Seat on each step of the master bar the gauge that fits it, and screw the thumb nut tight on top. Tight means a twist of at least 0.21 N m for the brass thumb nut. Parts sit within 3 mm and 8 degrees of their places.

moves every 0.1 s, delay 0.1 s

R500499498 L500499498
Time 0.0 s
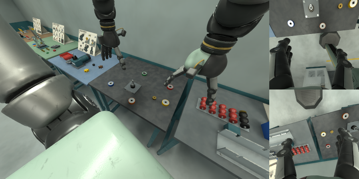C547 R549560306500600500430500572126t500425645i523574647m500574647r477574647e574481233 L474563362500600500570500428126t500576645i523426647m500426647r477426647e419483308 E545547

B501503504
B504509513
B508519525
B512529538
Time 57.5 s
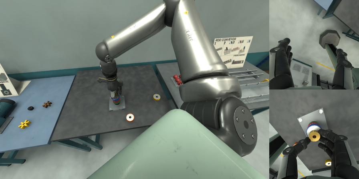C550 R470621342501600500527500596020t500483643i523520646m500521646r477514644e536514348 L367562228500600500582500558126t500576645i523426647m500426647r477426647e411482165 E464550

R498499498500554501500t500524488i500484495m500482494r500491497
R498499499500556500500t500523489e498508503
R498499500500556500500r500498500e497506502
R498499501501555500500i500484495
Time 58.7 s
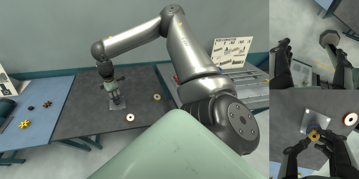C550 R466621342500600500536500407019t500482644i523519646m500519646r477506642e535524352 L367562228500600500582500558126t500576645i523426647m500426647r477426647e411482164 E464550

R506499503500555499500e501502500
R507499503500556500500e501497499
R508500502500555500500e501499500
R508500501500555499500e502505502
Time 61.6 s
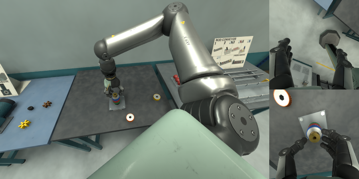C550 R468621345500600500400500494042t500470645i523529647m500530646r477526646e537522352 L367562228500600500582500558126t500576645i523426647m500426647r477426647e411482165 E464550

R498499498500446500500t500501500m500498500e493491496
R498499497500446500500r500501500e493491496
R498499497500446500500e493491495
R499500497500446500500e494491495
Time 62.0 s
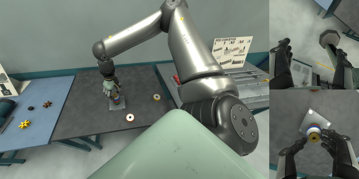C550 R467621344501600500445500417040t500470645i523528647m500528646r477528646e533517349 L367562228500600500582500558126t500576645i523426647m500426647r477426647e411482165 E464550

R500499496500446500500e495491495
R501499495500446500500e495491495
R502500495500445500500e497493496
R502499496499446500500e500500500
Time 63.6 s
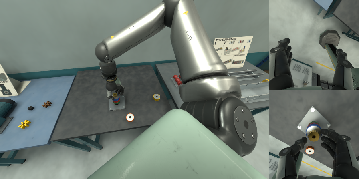C550 R470621342500600500541500591038t500471645i523526647m500527646r477527646e536514348 L367562228500600500582500558126t500576645i523426647m500426647r477426647e411482165 E464550

R502499502500467500500t500511500i500489500m500489500r500489500
R501499500500486500500t500503500i500498500m500499500r500499500
Rt500511496i500494498m500495498r500495498
R501499499500504500500t500519491i500489495m500490496r500491496
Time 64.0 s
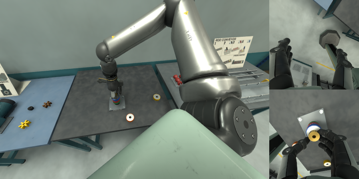C550 R470621343501600500511500599025t500479645i523521647m500521647r477520647e536513348 L367562228500600500582500558126t500576645i523426647m500426647r477426647e411482165 E464550

R500500498500525500500t500525487i500485494m500486495r500487495
R499499497500545501500t500523489
R499499497500554501500t500520491i500485495m500486496
R498499498500556500500t500522490i500484495m500485496r500496500e498508503
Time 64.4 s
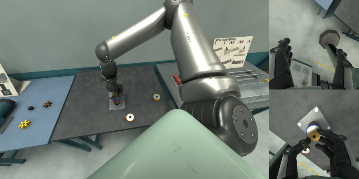C550 R470622341500600500561500579019t500483643i523520646m500520646r477508642e536517350 L367562228500600500582500558126t500576645i523426647m500426647r477426647e411482165 E464550

R498499499500557500500r500498500e497507502
R498499500500556500500e498508503
R498499501500555500500m500486495e497507502
R499499502501556500500e497504501
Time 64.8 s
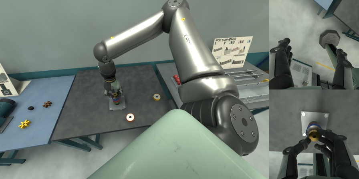C550 R468621341500600500600500507019t500483643i523519646m500519646r477506642e535519351 L367562228500600500582500558126t500576645i523426647m500426647r477426647e411482165 E464550

R499499503501556500500e498505502
R500499504500556500500e499508503
R501499504500557500500e500509503
R502500504500555500500e500509503
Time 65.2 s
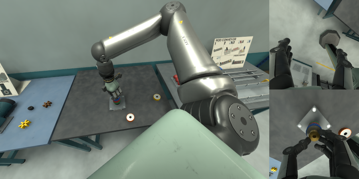C550 R466621341500600500578500438019t500482643i523519646m500519646r477506642e535521351 L367562228500600500582500558126t500576645i523426647m500426647r477426647e411482165 E464550

R504500504500556500500e500507503
R505500504500557499500t500521490m500487495r500501500e500504502
R506500503500555499500e499498499
R507500503500555499500e500497499
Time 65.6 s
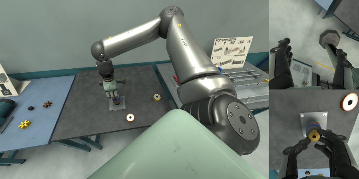C550 R465621344500600500497500400019t500482643i523519646m500519646r477507642e535523352 L367562228500600500582500558126t500576645i523426647m500426647r477426647e412482164 E464550

R507500502500556500500e502502501
R508500501500556500500e503504502
R508500500500556499500e502499499
R508500499500556499500e501500500
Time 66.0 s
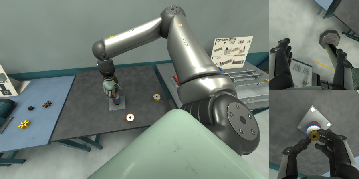C550 R466621345500600500423500436019t500483643i523519646m500519646r477507642e536523351 L367562228500600500582500558126t500576645i523426647m500426647r477426647e411482164 E464550

R508499498500556499500e504505502
R508500497500556500500e503499500
R507499495500555500500e502498500
R507499495499555500500e502503502
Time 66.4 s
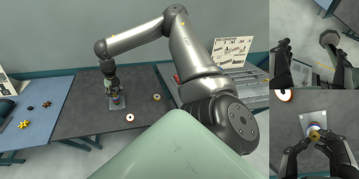C550 R468621346500600501400500504019t500483643i523520647m500520646r477507642e537523352 L367561228500600500582500558126t500576645i523426647m500426647r477426647e411482164 E464550

R505500494499556500500m500485495r500499500e502507503
R504499494500551500500e501508502
R502499495500531500500
R501499497500511499500
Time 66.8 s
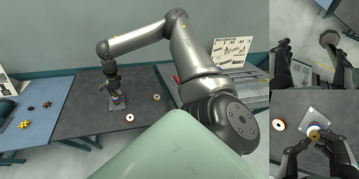C550 R470621345500600501433499574019t500483643i523520647m500520646r477506642e539526353 L367562228500600500582500558126t500576645i523426647m500426647r477426647e411482164 E464550

hold
hold
R500499497499499500500t500515494i500487496m500489497
R500499497499498500500t500505498i500496499m500496499
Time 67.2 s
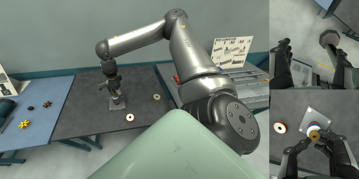C550 R470621345500600500434500575019t500483643i523520647m500520646r477506642e539526353 L367562228500600500582500558126t500576645i523426647m500426647r477426647e411482164 E464550

Rt500499500i500501500m500501500
R500499497500498500500r500501500
R500499498500497500500t500499500r500502500
R500500498500493500500t500499500i500500499m500500499
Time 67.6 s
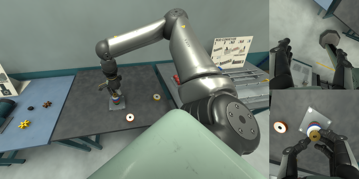C550 R470621345500600500432500574023t500482643i523522647m500522646r477507642e539526353 L367562228500600500582500558126t500576645i523426647m500426647r477426647e411482164 E464550

R499500499500474500500t500497500i500502500m500502500r500504501
R498499500499455500500t500492501i500506500m500506500r500512503e495493497
R497499501499446500500t500489501i500507500m500507500r500516504e494491496
R497499501500446500500i500504500m500507500r500515503e493491497
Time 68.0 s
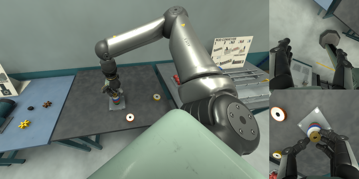C550 R469621345500600500403500524034t500476644i523527647m500527646r477516644e538523352 L367562228500600500582500558126t500576645i523426647m500426647r477426647e411482165 E464550

R497499500500446500500t500495501m500503500r500511502e493492497
R497499499500446500500m500499500e493492496
R498500499500446500500e493492496
R498499498500445500500r500502501e493491496
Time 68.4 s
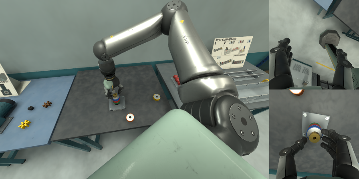C550 R467622345501600500416500446041t500471645i523528647m500529646r477527646e535520351 L367562228500600500582500558126t500576645i523426647m500426647r477426647e411482165 E464550

R498499497500444500500e493491495
R499500496500445500500m500499500e494491495
R500499496500445501500e495490495
R500499496500445500500e495490495
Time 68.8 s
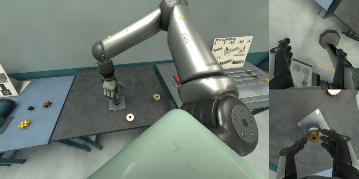C550 R466622344500600500474500403040t500471645i523528647m500529646r477528647e533517349 L367562228500600500582500558126t500576645i523426647m500426647r477426647e411482165 E464550

R502500495500446500500e495492495
R502500495500445500500e500499499
R503499496500444500500e501501500
R504499497499445500500e500497498
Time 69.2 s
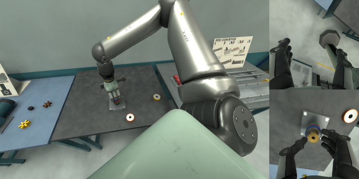C550 R466621342500600500554500416040t500471645i523528647m500528646r477528647e532513348 L367562228500600500582500558126t500576645i523426647m500426647r477426647e411482165 E464550

R505499497500446500500e502500501
R505499497500446500500e502502502
R505500498500445500500e502500500
R505500500500445500500e503502501
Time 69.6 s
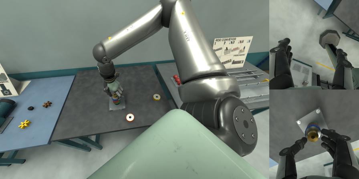C550 R468622341500600500600500493040t500471645i523528647m500528646r477528647e533513347 L367562228500600500582500558126t500576645i523426647m500426647r477426647e411482165 E464550

R505499501500445500500
R505499501500446500500e503501502
R504499501500445500500e504503502
R504500502499446500500t500502500i500498500m500499500r500498500
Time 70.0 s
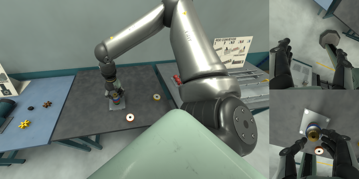C550 R469621341500600500572499569040t500471645i523528647m500528646r477528647e535514348 L367562228500600500582500558126t500576645i523426647m500426647r477426647e411482165 E464550

R504499503499445500500t500505500i500494500m500495500r500494500e503503502
R503499503500448500500t500508500i500491500m500492500r500491500e502503502
R502500502500466500500t500511500i500489500m500489500r500489500
R501499501500485500500t500505500i500495500m500495500r500494500
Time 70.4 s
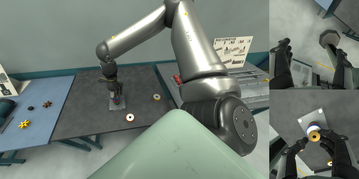C550 R470621343501600500510500599027t500477645i523521647m500522647r477520647e536514348 L367562228500600500582500558126t500576645i523426647m500426647r477426647e411482165 E464550

Rt500505500i500500499m500499500r500495500
R500499498500505501500t500504499i500496499m500497499r500498499
R500499497500525501500t500513495i500491497m500492497r500494497
R500500496500545500500t500519492i500486496m500487496r500491496
